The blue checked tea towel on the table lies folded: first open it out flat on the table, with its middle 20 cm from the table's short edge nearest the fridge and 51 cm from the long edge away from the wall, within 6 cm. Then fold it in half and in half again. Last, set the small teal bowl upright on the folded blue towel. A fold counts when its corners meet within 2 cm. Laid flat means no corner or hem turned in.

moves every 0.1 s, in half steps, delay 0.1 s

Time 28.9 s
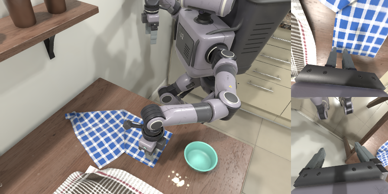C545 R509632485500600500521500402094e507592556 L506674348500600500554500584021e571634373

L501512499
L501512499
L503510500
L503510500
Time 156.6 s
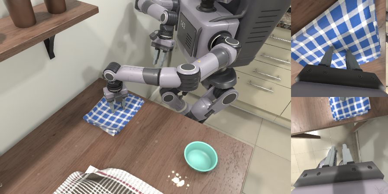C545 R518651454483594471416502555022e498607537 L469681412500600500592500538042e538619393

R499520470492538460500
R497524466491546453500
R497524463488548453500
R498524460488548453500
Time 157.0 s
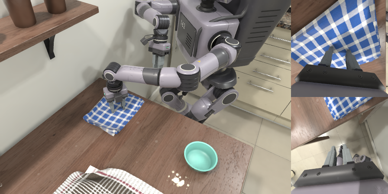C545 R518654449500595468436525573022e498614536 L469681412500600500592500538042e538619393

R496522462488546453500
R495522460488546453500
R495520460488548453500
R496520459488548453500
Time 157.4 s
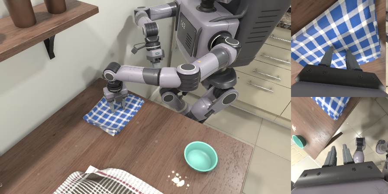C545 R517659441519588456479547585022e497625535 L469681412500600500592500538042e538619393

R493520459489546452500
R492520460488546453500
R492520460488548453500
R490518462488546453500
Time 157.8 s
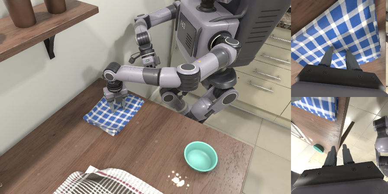C545 R516663432530574440528553580022e498636536 L469681412500600500592500538042e538619393

R488520459488548453500
R488520459489548452500
R489520460491546453500
R488518462489546455500
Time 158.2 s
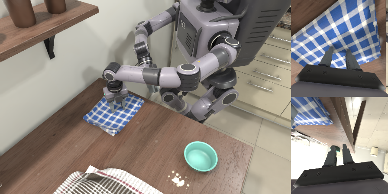C545 R514667423530557423571541558022e501646537 L469681412500600500592500538042e538619393

R488518465489544457500
R490512476492532469500
R494508486494518483500
hold
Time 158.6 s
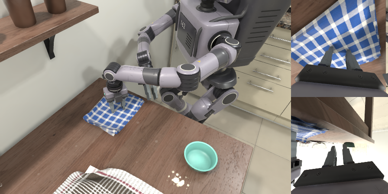C545 R511670416520543412594518530022e504654536 L469681412500600500592500538042e538619393

hold
R499500499501500499500
hold
hold
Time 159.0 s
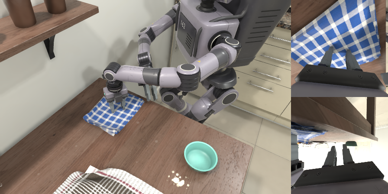C545 R511671415518542411595516527022e505655536 L469681412500600500592500538042e538619393

hold
hold
R497502500
hold
hold
R499502499
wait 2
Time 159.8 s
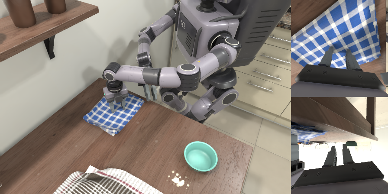C545 R511671415518542411595515527022e505655536 L469681412500600500592500538042e538619393

L500498497500500500490
L500494497500498500490
L499478504499496499490
L497460517499490499500
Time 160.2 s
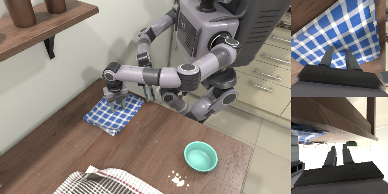C545 R511671415518542411595515527022e505655536 L469681412500600500592500539042e538619393

L493460538500480500466
L491472556500470500500
L491480565499466501500
L492484566499464501500
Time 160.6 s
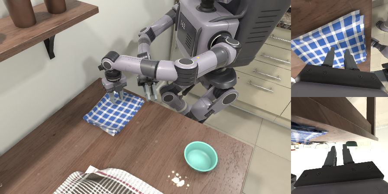C545 R511671415519542411595515527022e505655536 L468673421501600500584499554032e536615396

L495492569500464500500
L498502575500464500500
L501510575500464500500
L502514571500466500500
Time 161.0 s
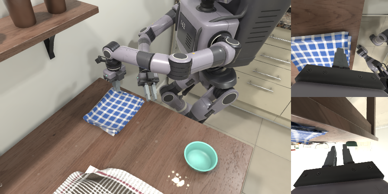C545 R511671415518542411595515527022e505655536 L467672437501600500566500575000e531614402

L502512551500476500500
L501506530500486500500
L501504513
hold
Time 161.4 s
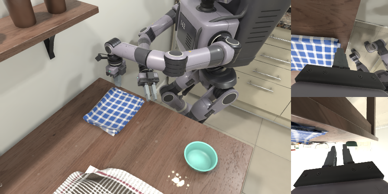C545 R511671415518542411595515527022e505655536 L468674447501600500554499584000e528614407

hold
hold
L500504500
L500508503500500503500
L499516504
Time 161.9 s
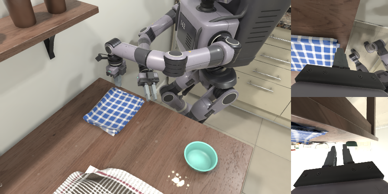C545 R511671415518542411595515527022e505655536 L468675447501600500554499584000e528614408

L499518504
L500516506
L499512504
hold
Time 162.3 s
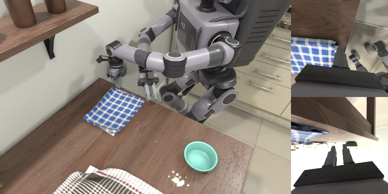C545 R511671415518542411595515527022e505655536 L468678448500600500554500584000e527616408

hold
L500500500
hold
L500502500
L500504500
L500508500
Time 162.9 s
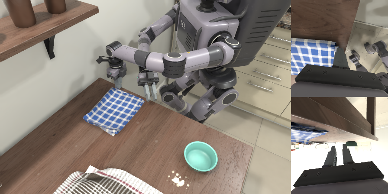C545 R511671415518542411595515527022e505655536 L468679448500600500554500584000e527616408

L500512500
L500512500
L500510500
L501510501
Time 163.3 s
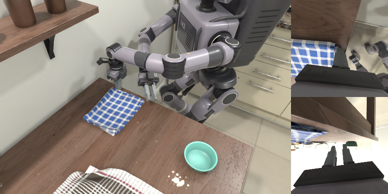C545 R511671415518542411595515527022e505655536 L468681448500600500554500584000e527618408

L501510501
L500500500
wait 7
L500502500
L500504500
L497504503
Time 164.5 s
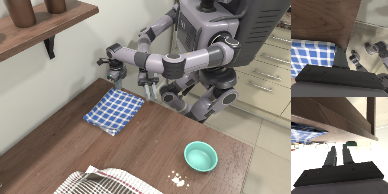C545 R511671415518542411595515527022e505655536 L468681448500600500554500584000e527618408

L493504504
L487504507499502499500
L486504508
L487504507
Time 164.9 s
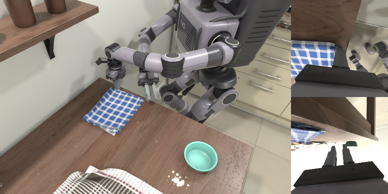C545 R511671415518542411595515527022e505655536 L466682449500600499554500584000e526618410

L490504504
L493504504
hold
hold
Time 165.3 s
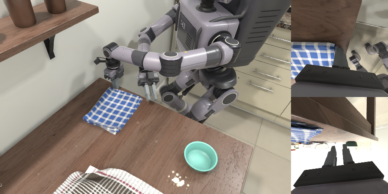C545 R511671415518542411595515527022e505655536 L464682450500600499554500584000e525619413

R500500500500500500514
R500500500500500506500
R499500499501498516500
R499498499505496531500
R500498497508494548500
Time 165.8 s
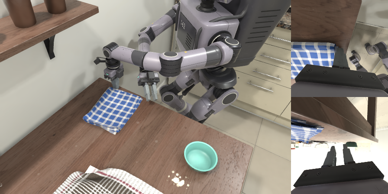C545 R511671415516544412593523528036e504652536 L464682450500600499554500584000e525619413

R499496496508492557500
R499496496508492559500
R500496497509492558500
R497496497511492559500
